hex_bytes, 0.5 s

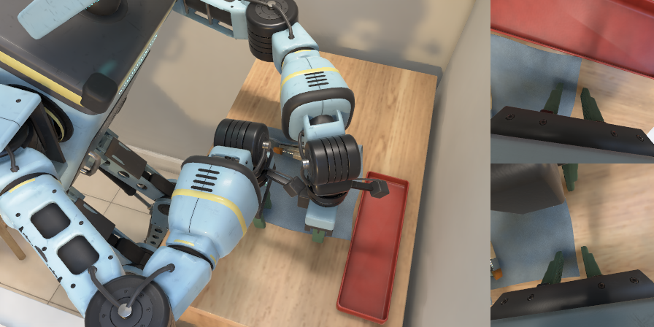R 27 751 456, 18 98 -2, -28 3 -96, 34. L 135 751 426, 4 100 1, -28 2 -96, 35. Base. Camera 771, -1 79 61, 100 1 0

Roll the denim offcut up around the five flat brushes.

7DC80983B800800800B00802807849800800800AF8800800800
